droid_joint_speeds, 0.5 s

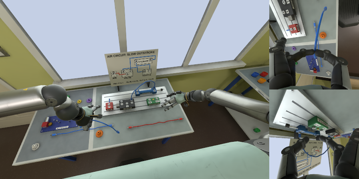R joints 32 66 -66 81 -22 20 -44, 554 -359 126, 48 57 -67, -77 64 0, 29, tips 0 -24 144, 23 103 129, 0 23 146, -23 100 131. L joints 82 50 -101 131 -73 -27 151, 417 183 249, 23 -7 -97, -93 27 -24, 0, tips 0 11 129, 23 -82 143, 0 -7 131, -23 -82 143. Torso joints 927. Base. Camera 129 -15 847, 61 -11 -79, -18 -98 0

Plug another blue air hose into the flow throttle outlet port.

[0.00, 0.02, 0.01, 0.02, -0.01, -0.01, 0.01, 0.77, 0.000, 0.000, 0.000, 0.000, 0.000, 0.000, 0.000, 0.000, 0.000, 0.000, 0.000, 0.000, 0.16, -0.08, 0.04, 0.00, -0.01, 0.07, -0.04, 1.00, 0.000, 0.000, 0.000, 0.000, 0.000, 0.000, 0.000, 0.000, 0.000, 0.000, 0.000, 0.000, -0.008, 0.000, 0.000, 0.000]
